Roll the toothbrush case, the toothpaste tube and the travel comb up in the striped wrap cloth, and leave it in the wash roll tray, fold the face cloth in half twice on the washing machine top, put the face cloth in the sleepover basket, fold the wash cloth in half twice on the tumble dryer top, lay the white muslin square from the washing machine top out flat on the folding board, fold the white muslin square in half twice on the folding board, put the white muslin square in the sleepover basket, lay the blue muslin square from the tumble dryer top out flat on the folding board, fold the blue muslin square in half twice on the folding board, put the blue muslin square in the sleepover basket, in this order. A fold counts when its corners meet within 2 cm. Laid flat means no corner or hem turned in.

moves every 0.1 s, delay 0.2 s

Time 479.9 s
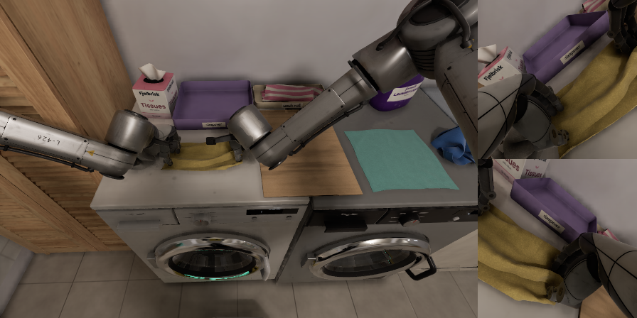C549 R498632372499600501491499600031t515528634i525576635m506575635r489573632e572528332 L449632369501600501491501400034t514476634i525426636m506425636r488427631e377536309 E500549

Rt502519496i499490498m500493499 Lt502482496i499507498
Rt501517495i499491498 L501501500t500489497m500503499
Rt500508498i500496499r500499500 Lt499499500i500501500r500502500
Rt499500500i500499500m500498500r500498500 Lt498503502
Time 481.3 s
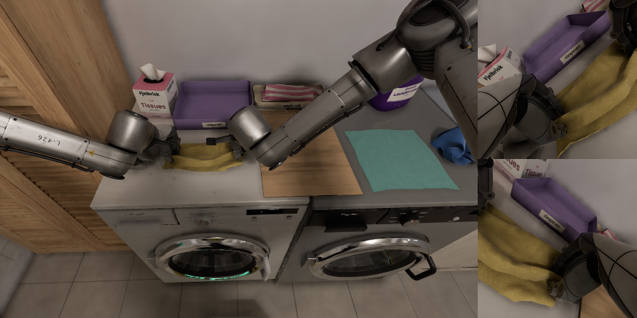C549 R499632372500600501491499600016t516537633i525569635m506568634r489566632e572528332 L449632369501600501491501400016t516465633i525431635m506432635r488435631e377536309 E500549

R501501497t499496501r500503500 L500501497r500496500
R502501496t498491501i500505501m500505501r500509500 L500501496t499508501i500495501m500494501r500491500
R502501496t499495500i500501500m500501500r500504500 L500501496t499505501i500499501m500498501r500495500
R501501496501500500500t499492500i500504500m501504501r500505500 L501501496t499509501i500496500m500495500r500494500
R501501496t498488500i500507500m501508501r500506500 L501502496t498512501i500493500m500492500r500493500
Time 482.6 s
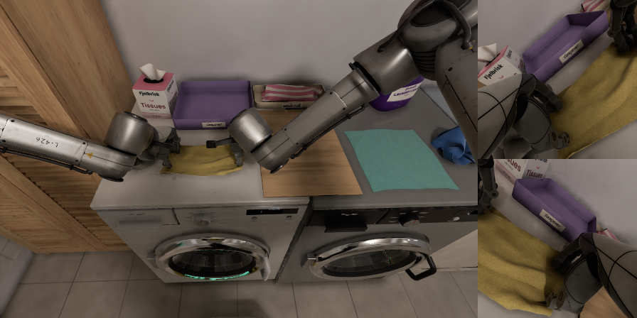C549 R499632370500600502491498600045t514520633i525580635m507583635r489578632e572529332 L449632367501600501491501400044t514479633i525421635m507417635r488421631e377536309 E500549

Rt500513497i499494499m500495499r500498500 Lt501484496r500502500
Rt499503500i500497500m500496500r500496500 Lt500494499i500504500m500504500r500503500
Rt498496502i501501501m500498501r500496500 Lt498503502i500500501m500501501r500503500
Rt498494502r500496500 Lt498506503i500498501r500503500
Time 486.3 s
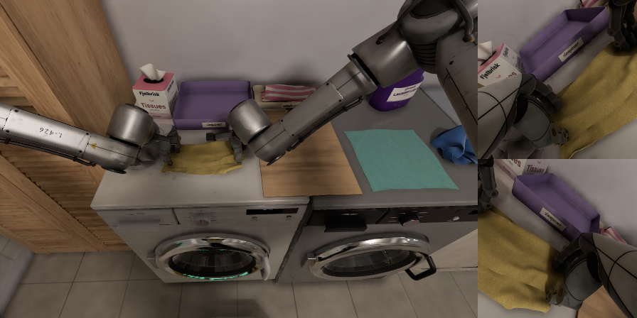C549 R499632371501600496490504599039t514525634i525579636m507579635r489577631e570526332 L448632369500600495490495401034t515471634i525421635m507420635r488424631e379533310 E500549

R513479504502487501500i499498500r500501500 L492479505502514500500t499505501i500501500m500501500
R517484506502484501500i499498500m499499499r500501500e523489492 L490483507502516500500t498511501i500497500m500500501r500497500
R518485508502483501500t500499500r500501500 L490485508502517499500t498509501i500499500m500502500r500499500
R518485508502484501500 L489485508501517499500t499507501i500497500m500499500r500497500
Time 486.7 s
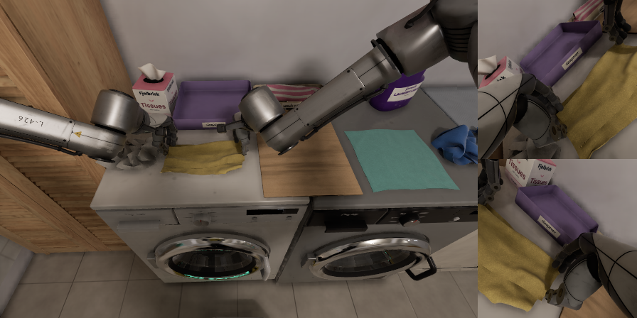C549 R503624373501600498476502597039t514524634i525579636m507579636r489578631e577520329 L446624371499600497475497403028t516468633i525425635m507422635r488424631e375528306 E500549

R517485507502484501500 L489486507501516500500e500481494
R512490504501489501500 L493489505502511500500e503486498
Lt500501500
hold
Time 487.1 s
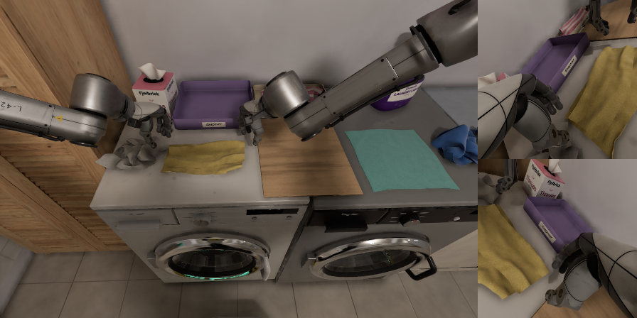C549 R510618376500600501454499589039t514523634i525579636m506578635r489579631e587516325 L441618374499600499453499412038t514476634i525422635m507422635r488421631e373521301 E500549

R500499500
R500499499t500501500i500499500r500499500 L501499499499500500500t500499500i500501500m500501500r500501500
R496502496496502498500m500499500 L504501496496497501500
R490505493491505496500i500498500e467487506 L507504493491494503500t500498500e519489515
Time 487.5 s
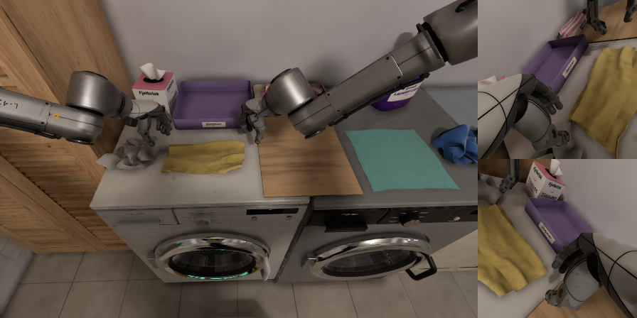C549 R510617377500600501453499588039t514523634i525579636m506578635r489579631e589515324 L441617375500600500451500413039t514477634i525421635m507422635r488421631e373519300 E500549

R485505492488506495500t500502500m500500501r500499500e460487506 L508506491488492505500t500498500r500502500e523488518
R485506490488506494500t500506499i500496499m500499500r500498500e462491505 L508506491488492505500t500493499i500503500m500502500r500503500e523491518
R485506490488506494500t500502500i500498500m500498500r500498500e464495505 L509506490488492505500t500499500i500502500r500502500e521495517
R485506490488507494500t500502500i500497500r500497500e466500505 L510506490488492505500t500497500m500501500r500502500e520499517
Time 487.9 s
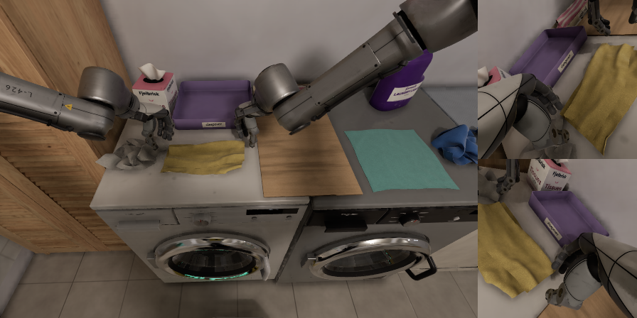C549 R506620374505599487459514590036t514525634i525577636m506578636r489578631e579511325 L443620372496599487459486410036t514475634i525422635m507423635r488423631e379516305 E500549

R485506490488507494500t500498500i500500501m500499500r500499500e467503505 L510507490488492506500t500501500m500501500r500501500e522499517
R486507490489506494500t499500500i500499500r500499500e468505504 L509507490488492505500t500499500i500501500r500501500
R488512492492504496500t500506499i500496499m500498500e474511505 L507512492491494504500t500495499i500503500m500502500
R491519494496502498500t500501500i500500499e482517506 L504519495495497503500t500501500i501500500m500501500
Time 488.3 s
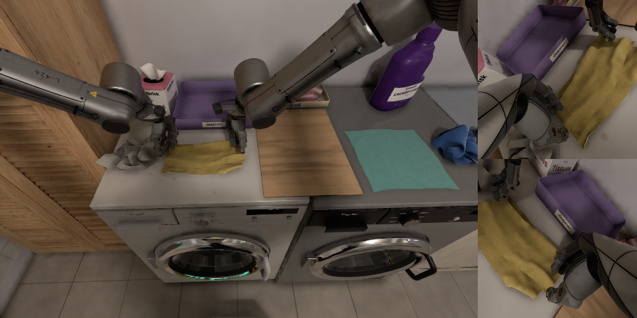C549 R499623369510594469469533589032t515527634i525574636m506576635r489575631e565510327 L446623367492595469472468410031t515472634i525424635m507424635r488425631e387515311 E500549

R495515497i500501500 L502516497i500501500m500501500
R499506499500500500500
L501499499500500500500
hold
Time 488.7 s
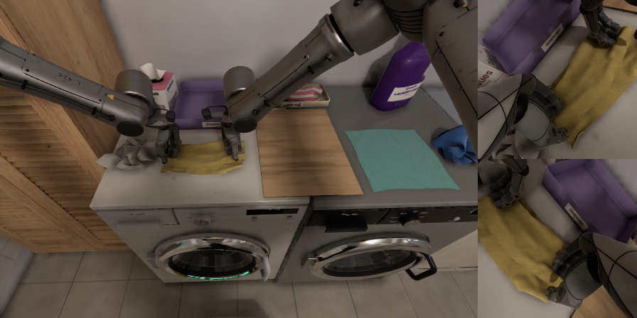C549 R496629367512592463473539588030t515528634i525574635m506574635r489575631e557514329 L447629365491592462477460411030t515472634i525426635m507426635r488425631e392516315 E500549

hold
L501500499
R501501499
L501501498
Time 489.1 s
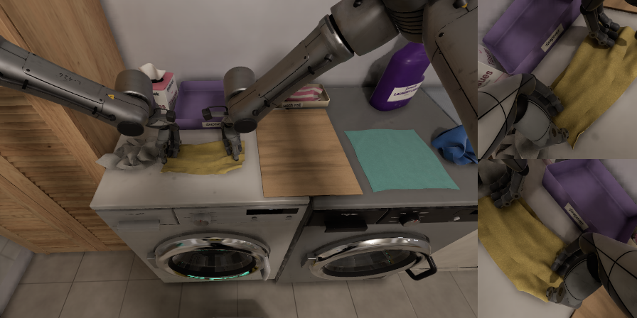C549 R496629368512592463473539588030t515528634i525574635m506574635r489575631e557515329 L447629365491592461477460411030t515473634i525426635m507426635r488425631e392517315 E500549

R501502499 L501502498
R501502499 L501502499
R501502499 L501502499
R501502499 L501502499
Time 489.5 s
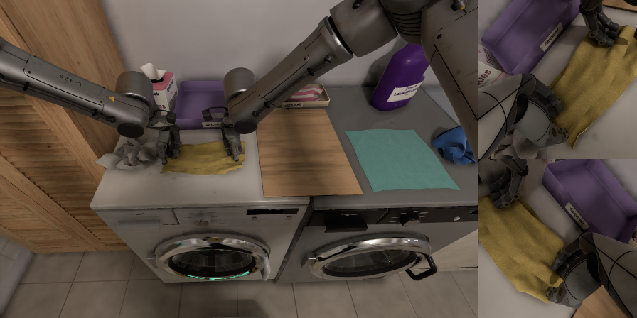C549 R496630368512592463473539588030t515528634i525574635m506574635r489575631e557515329 L447630365491592461477460411030t515473634i525426635m507426635r488425631e392517316 E500549

hold
R501501498
Li500498501
Lm500498501
Ri500502500 Li501497501
R500501492500502500500 L500501495500501500500
R499501483500503500500 L500501491500503500500i501496501
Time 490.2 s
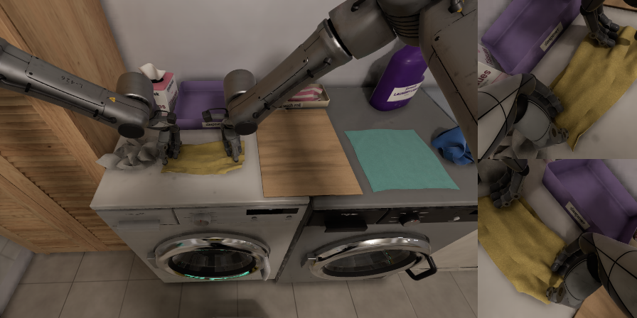C549 R496630368512592463473539588029t515528634i525573635m506574635r489575631e557516330 L447630365491592462477461411029t515473634i524428635m507427635r488425631e392518316 E500549

R499500478500504500500i501503501 L500501488500504501500m500498501
R499500477499504500500 L500501488499504501500m500498501
R498501477499504500500 L500501488499504500500i500496500
R498501478500504500500 L500501488499504500500
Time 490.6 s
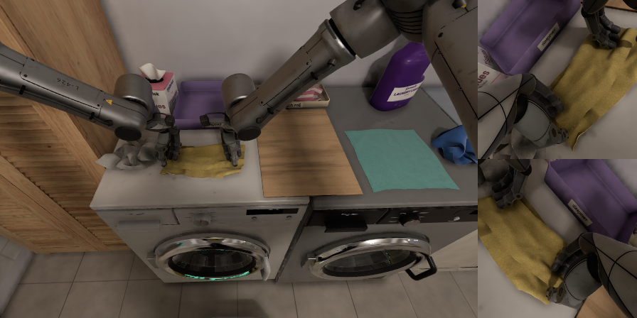C549 R495630363510592463476538589029t515528634i525573635m506574635r489575631e557514329 L447630363490592463474461412030t515473634i525427636m507426635r488425631e391518315 E500549

R498501477500504500500i500503501 L500501488500505500500m500498500
R499501477499504500500 L500501488500505501500
R499501477499505500500 L500501488499504501500
R498501477499505500500 L500501489499504500500
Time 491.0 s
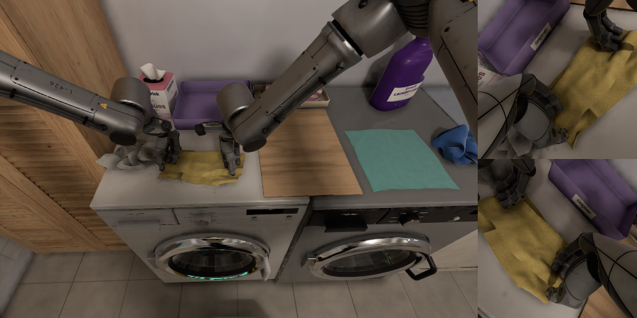C549 R494630354508592463482538591030t515528634i525573635m506574635r489575631e558513329 L447630359487592463468461413031t515473634i525425635m506426636r488425631e389517313 E500549

R498501476499504500500 L500501489499505500500m500500501
R498501476499504500500 L500501488500505500500
R499501477499504500500 L500501488500504500500i500499501
R498501477499504500500 L500501489499504501500
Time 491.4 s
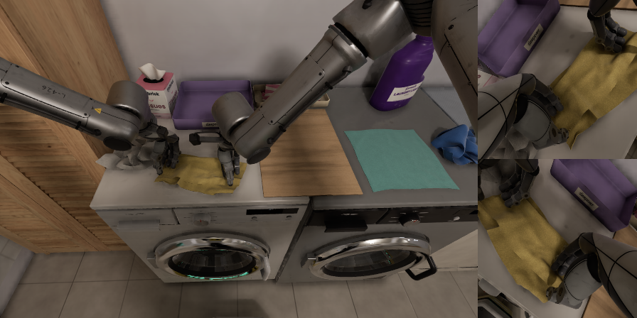C549 R493630345505592462488538592030t515528634i525574635m506574635r489575631e558512329 L446630355485592464463461416031t515473634i525425635m506425635r488425631e387517312 E500549

R498501477499504500500 L500501488499504501500
R498501477499504500500 L500501488499504500500
R499501484 L500501491500503500500m500500499
hold
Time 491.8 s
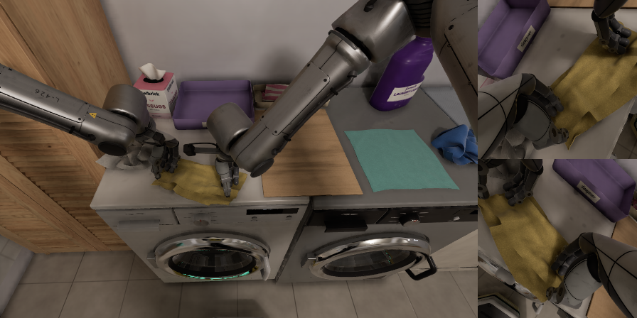C549 R492630337503592462494539592030t515528634i525574636m506574635r489575631e558513329 L446630351482592465458461418031t515473634i525426636m506426636r488425631e385517311 E500549

R501501497
hold
hold
hold
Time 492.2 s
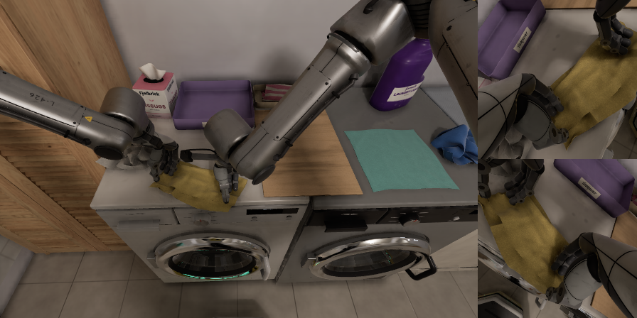C549 R491630333502592461496539592030t515528634i525574636m506574635r489575631e558513329 L446630349482592466456461419030t515473634i525426636m506426635r488425631e384517310 E500549

R501501495
R501501491 L500501498499501501500
R501501490i501502500
R502501491
R501501496 L500501498i501497500
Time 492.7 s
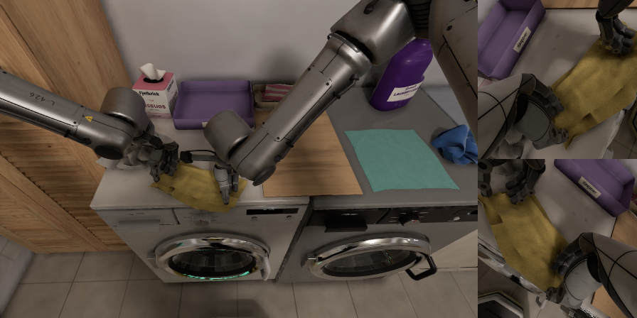C549 R491630332502592461496539592030t515528634i525574636m506574635r489575631e558513329 L446630349481592466455461420030t515473634i525427636m506426635r488425631e385517310 E500549

R501501502500499500500i500501501 Lm500500501
R501501506500498500500 L500501498500498500500
R502501508
R502500509500498500500 L501501499499498501500
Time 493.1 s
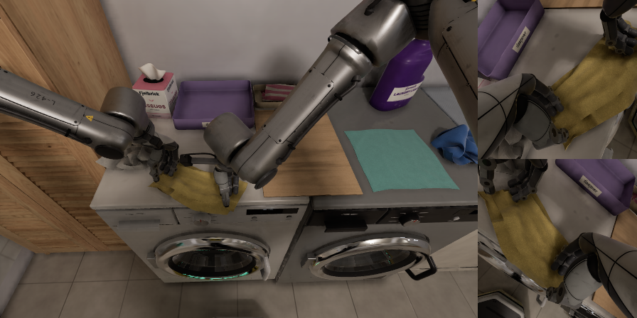C549 R491630331502592461495539592030t515528634i525573635m506574635r489575631e558513329 L446630349481592465455460420030t515473634i525426635m506426635r488425631e385517310 E500549

R502500508i500504500 L501500499499498501500
R502501508500498500500i500505500 L501500499500498500500i500497501
R501501508 L501501499500498500500
R501500505500499500500i500505501
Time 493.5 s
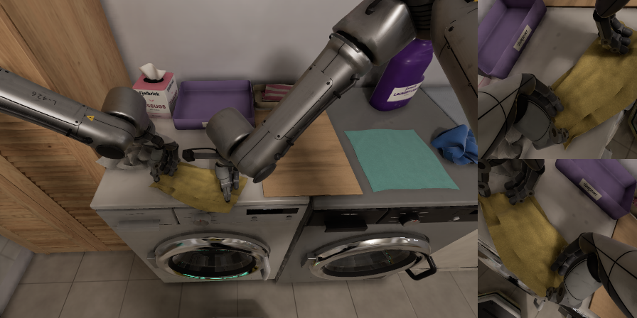C549 R492630335503592461493539592029t515528634i525572635m506574635r489575631e559513329 L446630349482592464458460419030t515473634i525426635m506427635r488425631e385517311 E500549

hold
hold
Ri501505501 L500501499
Lm500498500
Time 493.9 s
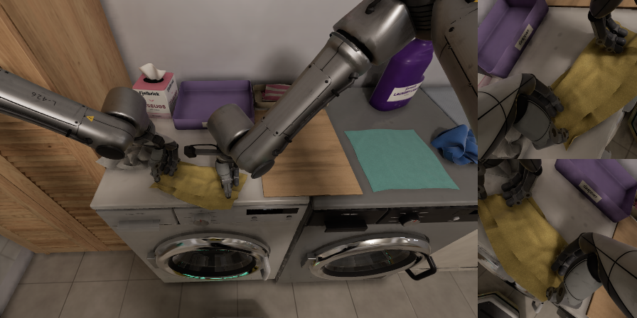C549 R492630337504592461491539592030t515528634i525573635m506573635r489575631e559513329 L446630349483592464459460418030t515473634i525427635m506427635r488425631e385517311 E500549

R501501503500499500500 L500501499500499501500i500496501
R502501507500498500500i500505501 L500500499500497501500
R502500509500497500500i500505502 L500500499500496500500
R503501509500497500500 L500501500500496500500
R503501510500497500500 L500501500500497500500
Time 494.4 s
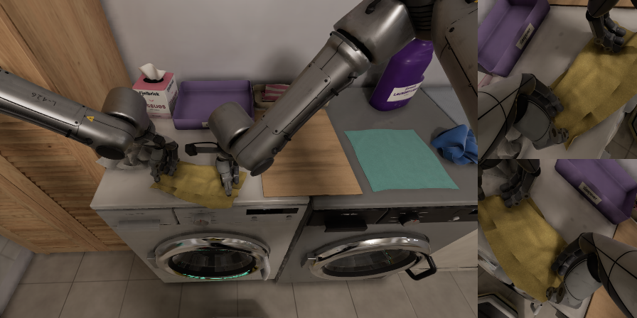C549 R492630339505592462489539592030t515528634i525573635m506574635r489575631e559514329 L446630349483592464462460417030t515473634i525426635m506426635r488425631e385518311 E500549

R503501510500497500500i501507501 L500501499500497500500i501496501
R503501510500496500500 L500500499500496501500i501495501
R503501510500496500500 L500500499500496501500
R503500510500497500500 L501501500500497500500
